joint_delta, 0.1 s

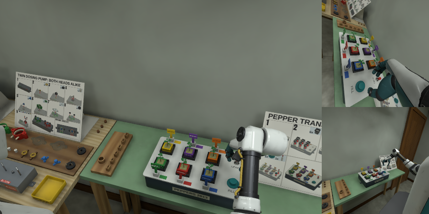R joints 30 54 87 75 -87 -34, 493 -475 207, 0 0 -100, 81 59 0, 41, tips 15 19 124, 24 75 126, 6 74 125, -10 40 66, -21 39 60. Torso joints 424. Base. Camera -185 -373 997, 76 18 -63, 18 -98 -6

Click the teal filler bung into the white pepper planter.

R513500499500488504500t500500500i500500500m501501500r500500500l500500500 B500500500
